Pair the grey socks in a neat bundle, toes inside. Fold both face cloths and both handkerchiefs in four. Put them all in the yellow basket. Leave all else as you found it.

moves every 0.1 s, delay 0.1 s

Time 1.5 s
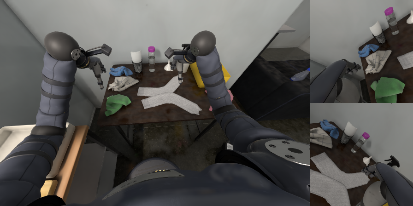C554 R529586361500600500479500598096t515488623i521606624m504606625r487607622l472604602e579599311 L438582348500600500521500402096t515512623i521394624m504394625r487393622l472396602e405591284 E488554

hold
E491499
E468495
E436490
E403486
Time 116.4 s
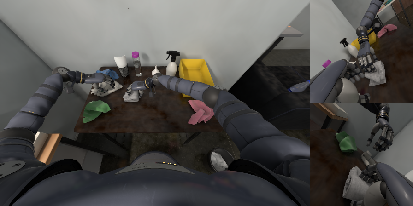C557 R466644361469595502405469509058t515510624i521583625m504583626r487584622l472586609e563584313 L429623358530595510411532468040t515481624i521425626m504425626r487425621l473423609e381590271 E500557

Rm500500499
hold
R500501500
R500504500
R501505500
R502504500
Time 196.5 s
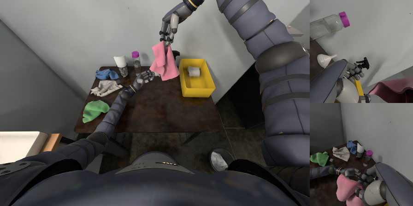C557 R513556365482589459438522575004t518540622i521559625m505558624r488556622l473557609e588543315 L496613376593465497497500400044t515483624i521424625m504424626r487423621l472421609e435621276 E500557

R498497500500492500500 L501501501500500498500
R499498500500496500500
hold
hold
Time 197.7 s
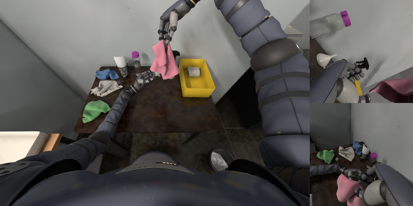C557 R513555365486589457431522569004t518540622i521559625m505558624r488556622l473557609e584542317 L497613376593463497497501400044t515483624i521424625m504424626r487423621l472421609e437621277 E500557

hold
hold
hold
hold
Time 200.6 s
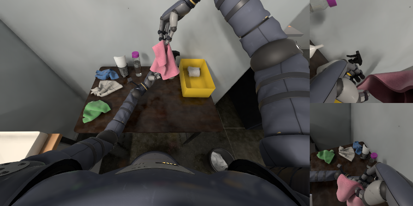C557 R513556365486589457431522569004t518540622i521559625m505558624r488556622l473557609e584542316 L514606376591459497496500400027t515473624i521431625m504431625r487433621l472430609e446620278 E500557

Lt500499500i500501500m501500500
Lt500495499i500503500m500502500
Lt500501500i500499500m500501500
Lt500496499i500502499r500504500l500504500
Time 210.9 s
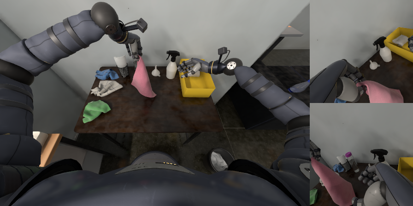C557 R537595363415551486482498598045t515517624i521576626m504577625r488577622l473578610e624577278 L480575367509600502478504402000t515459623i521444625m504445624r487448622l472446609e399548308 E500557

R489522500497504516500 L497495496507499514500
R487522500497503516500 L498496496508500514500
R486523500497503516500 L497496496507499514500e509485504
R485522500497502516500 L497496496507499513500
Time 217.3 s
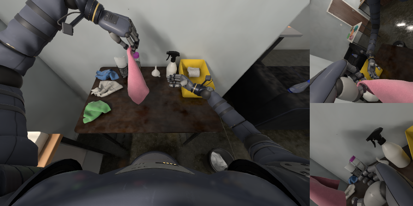C557 R525613364401505491491500600045t515517624i521576626m504577625r488577622l473578610e604608270 L476559358527593526409516538000t517458623i521443625m504445624r487448622l472446609e395549305 E500557

L500500499500517501500
L499500499500517501500
L499499499500517500500
L500500500500517500500
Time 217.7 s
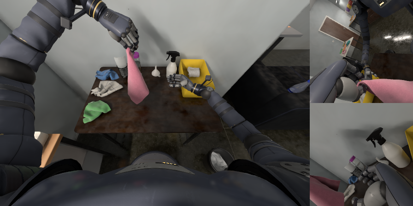C557 R525613364401505491491500600045t515517624i521576626m504577625r488577622l473578610e604608270 L476559357533593518422516560000t517458623i521443625m504445624r487448622l472446609e401549309 E500557

Re500501500 L500500500500517501500e518493510
L500500499500516501500
L500499499500515500500
L500500499500512500500
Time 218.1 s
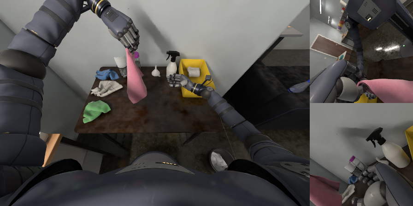C557 R525613364401505491491500600045t515517624i521576626m504577625r488577622l473578610e604608270 L476559356537593509440516578000t517458623i521443625m504445624r487448622l472446609e409546314 E500557

L500500500500508501500
L500500500500504501500
hold
hold
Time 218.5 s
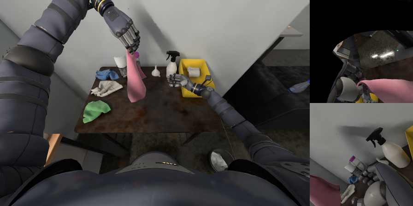C557 R525613364401505491491500600045t515517624i521576626m504577625r488577622l473578610e604607270 L476559356537593505448516584000t517458623i521443625m504445624r487448622l472446609e412546315 E500557

hold
hold
hold
hold
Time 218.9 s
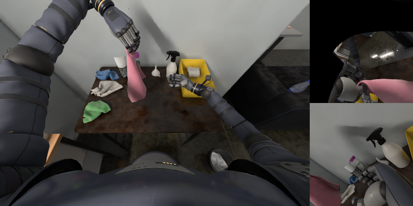C557 R525613364401505491491500600045t515517624i521576626m504577625r488577622l473578610e605608270 L476559356537593505448516584000t517458623i521443625m504445624r487448622l472446609e412546315 E500557

hold
hold
hold
hold
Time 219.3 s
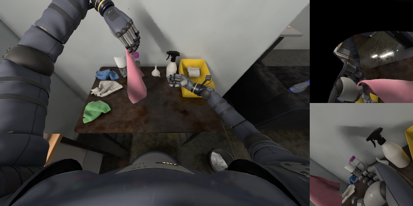C557 R525613364401505491491500600045t515517624i521576626m504577625r488577622l473578610e605608270 L476559356537593505448516584000t517458623i521443625m504445624r487448622l472446609e412546315 E500557

hold
hold
hold
hold
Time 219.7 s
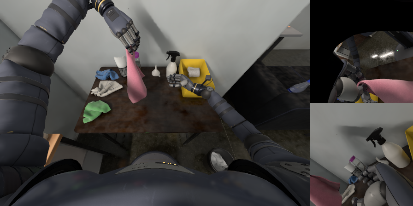C557 R525613364401505491491500600045t515517624i521576626m504577625r488577622l473578610e605608270 L476559356537593505448516584000t517458623i521443625m504445624r487448622l472446609e412546315 E500557

hold
hold
hold
hold
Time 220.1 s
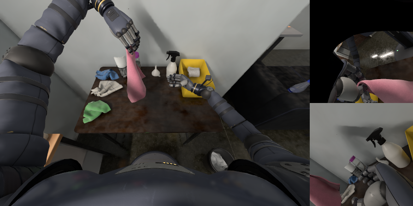C557 R525613364401505491491500600045t515517624i521576626m504577625r488577622l473578610e605608270 L476559356537593505448516584000t517458623i521443625m504445624r487448622l472446609e412546315 E500557

hold
hold
hold
hold
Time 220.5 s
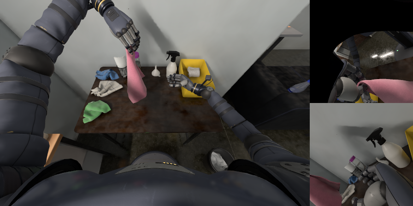C557 R525613364401505491491500600045t515517624i521576626m504577625r488577622l473578610e605608270 L476559356537593505448516584000t517458623i521443625m504445624r487448622l472446609e412546315 E500557

hold
hold
R493496503501499498500
R486491507501497495500
R480487510501495493500
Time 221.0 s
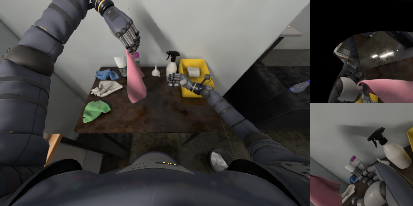C557 R521611365401509489488500599045t515517624i521576626m504577625r488577622l473578610e604606274 L476559356537593505448516584000t517458623i521443625m504445624r487448622l472446609e412546315 E500557

R476485512502494492500t500503500i500497500m500497500r500497500l500498500
R472485512502494491500t500505500m500499500l500497500
R471486512502494491500t500503500i500496500m500497500r500497500l500499500e494479533
R471487510501495492500m500499500r500496500l500496500e492480530
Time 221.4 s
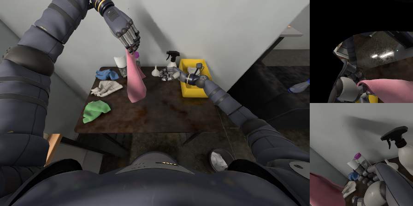C557 R510605370404522480479499598039t515521624i521573626m504575625r488574622l473576610e602597287 L476559356537593506448516584000t517458623i521443625m504445624r487448622l472446609e412546315 E500557

R473489508501496493500t500506499i500496499m500497500
R475492506501496494500t500501500i500498500m500499500 L500499499
R476495504501497496500t500506499i500496499m500498499
R476498501501499498500t499500500i500501500m500498500
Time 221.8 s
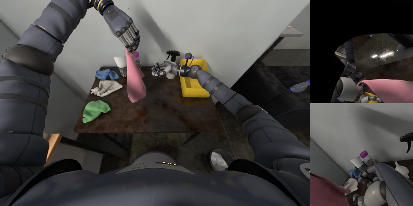C557 R498601373408530474473500596033t515524624i521570625m504573625r488571622l473573610e596592297 L476558356537593505448516584000t517458623i521443625m504445624r487448622l472446609e412545315 E500557

R478500499t500504500i500498500
R479502498t500498501i500502501
R480504496i500501500m500499500
R483506495
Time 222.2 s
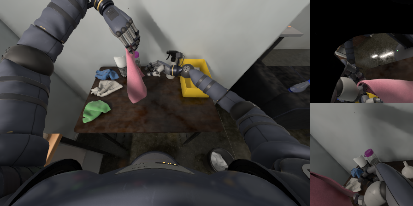C557 R489602372408531475473500596031t515524625i521570626m504571625r488571622l473573610e591592299 L476558356537593505448516584000t517458623i521443625m504445624r487448622l472446609e412546315 E500557

R485507494t500499500
R488506494e497500502
R492505495
R497503497
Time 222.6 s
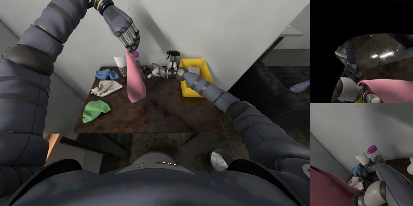C557 R484605370408530475473500596032t515523625i521570625m504570625r488571622l473573610e589593300 L476558356537593505448516584000t517458623i521443625m504445624r487448622l472446609e412545315 E500557

hold
R500500500
hold
hold
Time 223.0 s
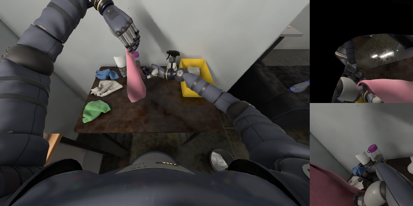C557 R483605369408531475473500596032t515523625i521570625m504570625r488571622l473573610e589593300 L476558356537593505448516584000t517458623i521443625m504445624r487448622l472446609e412545315 E500557

hold
hold
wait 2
Rt500505500i500496500m500495500r500495500l500496500
hold
